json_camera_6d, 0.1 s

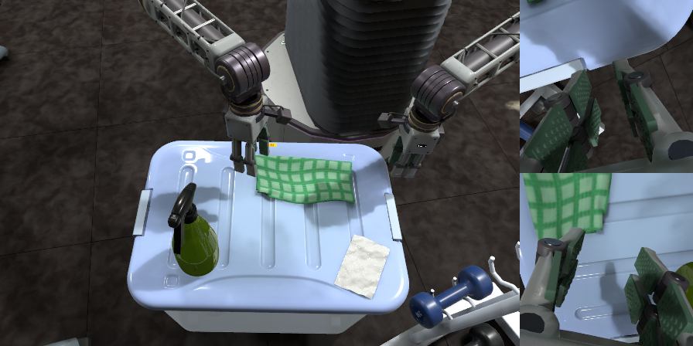R -17 -35 940, 6 63 77, -40 72 -56, 53. L 330 -19 1011, -2 59 81, 4 -81 59, 26. Camera 1276, 1 -58 -81
{"right": {"position": [-0.017, -0.035, 0.940], "rotation": [0.913, 0.280, -0.297, -0.405, 0.721, -0.563], "gripper": 0.053}, "left": {"position": [0.330, -0.019, 1.011], "rotation": [-0.999, -0.042, 0.003, 0.036, -0.807, 0.589], "gripper": 0.026}}

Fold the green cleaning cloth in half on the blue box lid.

{"right": {"position": [-0.033, -0.044, 0.918], "rotation": [0.845, 0.356, -0.400, -0.529, 0.668, -0.523], "gripper": 0.057}, "left": {"position": [0.365, -0.017, 1.030], "rotation": [-0.999, -0.037, 0.010, 0.036, -0.813, 0.581], "gripper": 0.026}}
